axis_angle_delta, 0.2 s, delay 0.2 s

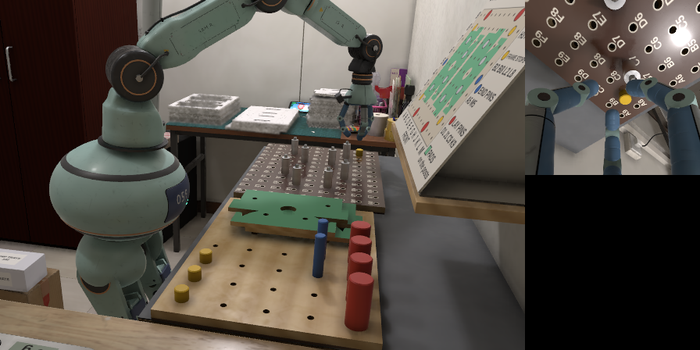R 525 364 980, 1 0 -100, -31 95 0, 36, tips 0 -26 147, 22 13 146, -23 13 146. Base. Camera 500 -1054 1311, -17 93 -32, 98 19 3

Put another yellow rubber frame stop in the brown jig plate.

position: -3.6 -9.9 0.2; rotation: -0.68 0.74 -0.03 0.4; gripper: 3.6; thumb: 0.0 -0.1 0.0; index: 0.0 0.0 0.0; middle: 0.0 0.0 0.0
base: 0.0 0.0 0.0
